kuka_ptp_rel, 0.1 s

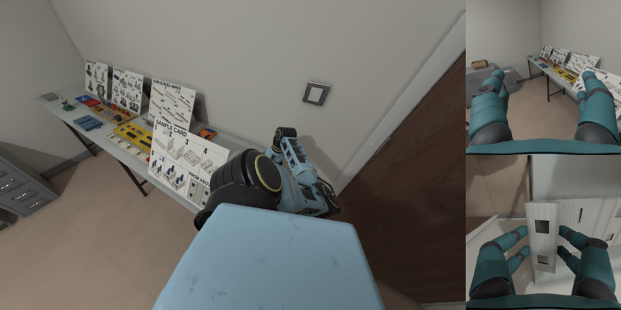R joints -48 15 83 90 -121 87 126, -20 -647 36, 18 -7 -98, 92 -34 19, 41, tips 19 -29 130, 19 28 131, -19 28 130, -19 -29 131. L joints 35 82 -9 134 -73 27 -96, 453 140 517, 62 -78 -7, -78 -62 -6, 112, tips 19 66 131, 19 -66 131, -19 -66 131, -19 66 131. Torso joints 756. Base. Head -80 44. Camera 64 -81 641, 13 -71 -70, -98 -18 0

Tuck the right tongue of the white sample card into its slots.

R: PTP_REL {A1 -0.12, A2 1.30, A3 -1.03, A4 -0.61, A5 -0.98, A6 0.73, A7 1.16}
R: GRIP(41.1)
R: SET_thumb({thumb_x 0.0, thumb_y -1.4, thumb_z -0.3})
R: SET_index({index_x 0.0, index_y 2.3, index_z 0.0})
R: SET_middle({middle_x 0.0, middle_y 1.4, middle_z 0.0})
L: PTP_REL {A1 0.06, A2 -0.04, A3 -0.05, A4 0.00, A5 -0.06, A6 0.03, A7 0.05}
